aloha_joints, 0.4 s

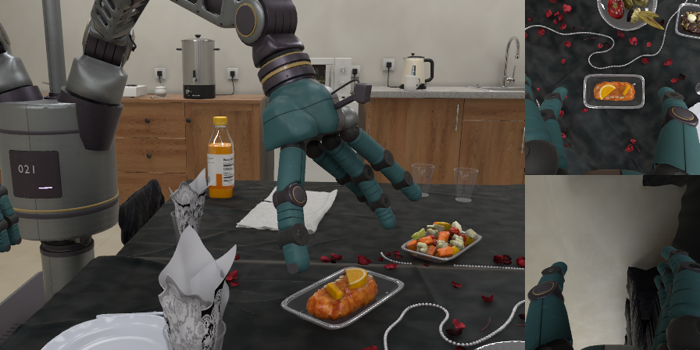R joints -20 63 5 77 -29 52 -48, 742 125 49, 0 0 -100, 0 100 0, 202, tips 0 -119 232, 37 116 235, 0 116 235, -37 116 235. L joints 17 63 -50 45 27 42 97, 847 844 114, 28 37 -89, 79 -61 0, 202, tips 0 120 231, 37 -164 207, 0 -117 235, -37 -164 207. Torso joints 26. Camera 1581 776 364, -97 -7 -22, -8 100 0
[0.297, 1.098, -0.881, 0.792, 0.468, 0.741, 1.688, 1.00, 0.000, 0.120, 0.231, 0.037, -0.164, 0.207, 0.000, -0.117, 0.235, -0.037, -0.164, 0.207, -0.347, 1.097, 0.080, 1.336, -0.507, 0.912, -0.829, 1.00, 0.000, -0.119, 0.232, 0.037, 0.116, 0.235, 0.000, 0.116, 0.235, -0.037, 0.116, 0.235, 0.026]

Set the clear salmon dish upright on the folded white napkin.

[0.340, 1.186, -0.873, 0.721, 0.476, 0.721, 1.735, 1.00, 0.000, 0.120, 0.232, 0.037, -0.164, 0.207, 0.000, -0.116, 0.235, -0.037, -0.164, 0.206, -0.346, 1.096, 0.080, 1.337, -0.507, 0.912, -0.829, 1.00, 0.000, -0.119, 0.232, 0.037, 0.116, 0.235, 0.000, 0.116, 0.235, -0.037, 0.116, 0.235, 0.026]
